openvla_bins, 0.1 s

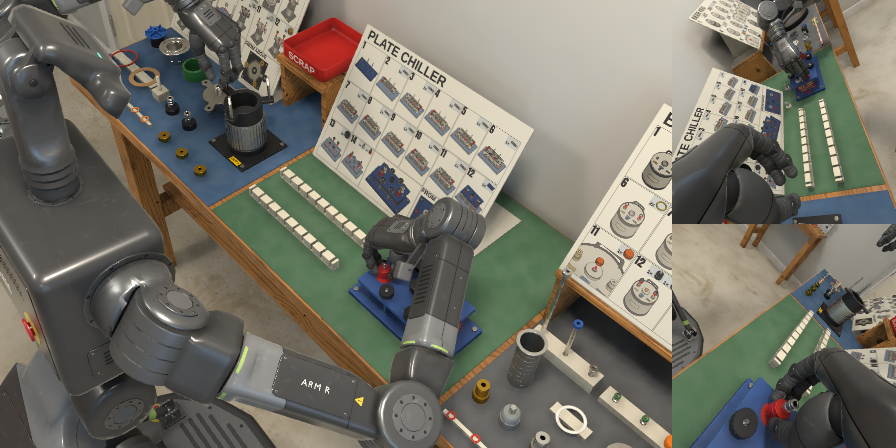R 85 79 1299, -1 62 79, -77 -51 39, 11, tips 14 33 124, 24 60 125, 7 58 125, -10 43 56, -22 42 51. L -217 -270 1366, 0 67 74, -87 -37 33, 14, tips 15 -32 124, 24 -61 126, 6 -61 125, -10 -40 66, -21 -39 59. Base. Camera 1103, 0 -67 -75

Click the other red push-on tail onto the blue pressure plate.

129 128 129 128 128 128 0 128 128 128 128 128 128 128 128 128 128 128 128 128 128 128 128 128 128 128 128 128 37 128 128 128 128 128 128 128 128 128 128 128 128 128 128 128 128 128 128
